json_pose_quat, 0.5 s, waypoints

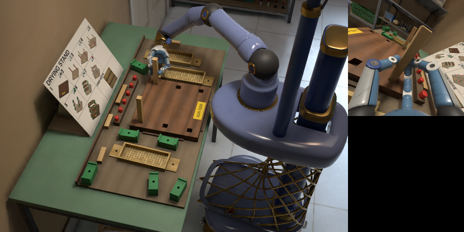R 512 -29 105, -20 98 -2, 98 20 0, 13, tips 0 -21 147, 6 9 142, -6 9 142. Base. Camera -87 1312 1420, 24 -63 -74, -93 -36 0
{"arm": {"position": [0.512, -0.029, 0.105], "rotation": [0.546, -0.451, -0.552, -0.441], "gripper": 0.013, "thumb": [0.000, -0.021, 0.147], "index": [0.006, 0.009, 0.142], "middle": [-0.006, 0.009, 0.142]}, "base": [0.000, 0.000, 0.000]}

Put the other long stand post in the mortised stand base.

{"arm": {"position": [0.512, -0.029, 0.099], "gripper": 0.000, "thumb": [0.000, -0.004, 0.139], "index": [-0.002, -0.001, 0.136], "middle": [0.002, -0.001, 0.136]}}
